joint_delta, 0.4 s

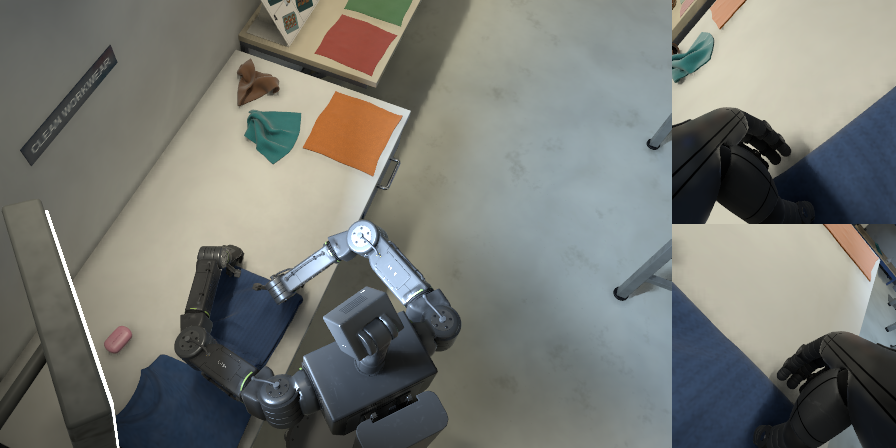R joints 88 -3 -121 87 70 -81 142, 464 43 838, -11 10 -99, 71 -69 -15, 45, tips 13 11 104, 18 69 105, 4 69 105, -11 69 102, -24 71 92. L joints 63 32 -73 66 78 -55 -21, 616 163 838, -10 11 -99, -66 74 15, 45, tips 13 -11 104, 18 -68 105, 4 -69 105, -11 -69 102, -23 -71 92. Torso joints 740. Base. Camera -262 283 2641, 43 -23 -87, -43 -90 3

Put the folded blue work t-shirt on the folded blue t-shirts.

R472500500485475501501501t500499500i500500500m500501500r500500500l500500500 L487490498481498516488501t500500500i500499500m500499500r500500500l500500500 T501 B500500500
